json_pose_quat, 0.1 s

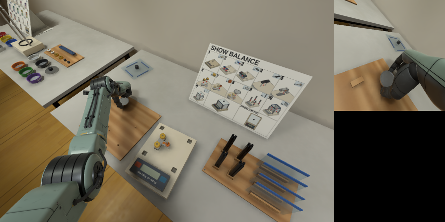R 481 669 26, 2 2 -100, 70 71 2, 34, tips 19 19 149, 20 92 150, 8 53 78, -13 50 70. Base. Camera 347 68 661, 34 50 -79, 80 -60 -3
{"arm": {"position": [0.481, 0.669, 0.026], "rotation": [0.004, 0.381, 0.924, 0.011], "gripper": 0.034, "thumb": [0.019, 0.019, 0.149], "index": [0.020, 0.092, 0.150], "middle": [0.008, 0.053, 0.078], "ring": [-0.013, 0.050, 0.070]}, "base": [0.000, 0.000, 0.000]}

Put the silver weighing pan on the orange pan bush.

{"arm": {"position": [0.481, 0.669, 0.030], "gripper": 0.020, "thumb": [0.019, 0.026, 0.148], "index": [0.020, 0.086, 0.149], "middle": [0.008, 0.054, 0.078], "ring": [-0.013, 0.050, 0.069]}}
